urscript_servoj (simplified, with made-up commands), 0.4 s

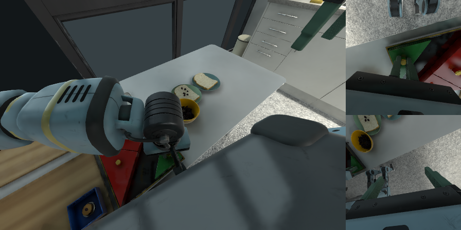R joints 57 118 6 113 128 -105 24, 323 -447 332, 0 0 -100, 0 -100 0, 110. L joints 128 0 -95 113 -89 83 -84, 321 -73 60, -1 -1 -100, 30 95 -1, 14. Torso joints 299. Base. Camera 212 -33 439, 52 -26 -81, -45 -89 0
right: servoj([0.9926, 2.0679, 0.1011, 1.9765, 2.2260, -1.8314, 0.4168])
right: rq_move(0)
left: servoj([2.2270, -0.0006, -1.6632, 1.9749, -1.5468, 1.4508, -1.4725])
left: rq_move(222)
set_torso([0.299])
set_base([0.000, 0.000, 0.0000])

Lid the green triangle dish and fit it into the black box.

left: servoj([2.2158, -0.0043, -1.6773, 1.9725, -1.5632, 1.4424, -1.4700])
left: rq_move(255)
